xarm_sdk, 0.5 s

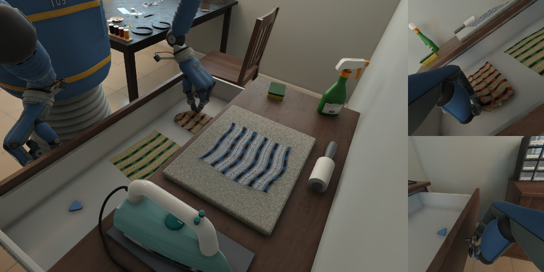R 349 -309 38, 53 -4 -85, -6 -100 1, 7, tips 26 45 198, 31 83 198, 11 72 101, -19 69 90. L 515 308 23, 2 0 -100, -100 6 -2, 0, tips 27 -64 195, 31 -87 197, 11 -72 101, -18 -69 90. Camera 1048 -559 730, -36 66 -65, 84 54 8
right.set_servo_cartesian([348.5, -309.4, 37.8, 179.2, -32.0, -3.0])
right.set_gripper_position(38)
right.move_thumb(25.6, 44.8, 197.9)
right.move_index(30.9, 83.3, 198.3)
right.move_middle(11.2, 71.9, 101.0)
right.move_ring(-18.8, 69.2, 90.1)
left.set_servo_cartesian([515.0, 308.4, 23.0, -179.0, -0.1, -93.4])
left.set_gripper_position(0)
left.move_thumb(27.3, -63.8, 194.6)
left.move_index(30.6, -87.1, 196.8)
left.move_middle(11.1, -71.9, 100.9)
left.move_ring(-18.4, -68.6, 89.9)

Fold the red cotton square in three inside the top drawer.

right.set_servo_cartesian([347.9, -309.6, 40.9, 179.3, -32.0, -3.0])
right.set_gripper_position(0)
right.move_thumb(31.1, 73.8, 190.0)
right.move_index(36.0, 54.9, 184.9)
right.move_middle(11.2, 71.8, 101.0)
right.move_ring(-18.8, 69.5, 89.9)
left.set_servo_cartesian([517.7, 308.5, 24.7, -178.7, 0.1, -93.4])
left.move_thumb(28.2, -68.8, 193.6)
left.move_index(31.1, -82.0, 196.0)
left.move_middle(11.1, -72.0, 101.0)
left.move_ring(-18.4, -68.7, 89.8)
